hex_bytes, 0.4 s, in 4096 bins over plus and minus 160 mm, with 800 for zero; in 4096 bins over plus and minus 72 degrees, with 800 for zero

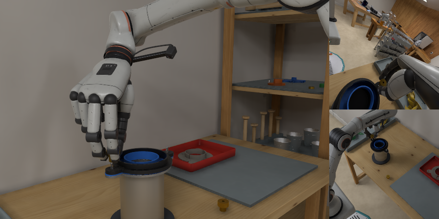R -106 207 657, -1 100 -4, -27 -4 -96, 18, tips 21 46 177, 34 85 178, 8 86 177, -14 61 79, -31 59 72. Base. Camera 404, 0 18 98, 100 0 0

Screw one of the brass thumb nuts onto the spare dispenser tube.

7F381180E800800800F99800800800800800800800800800800800800800800800800800800
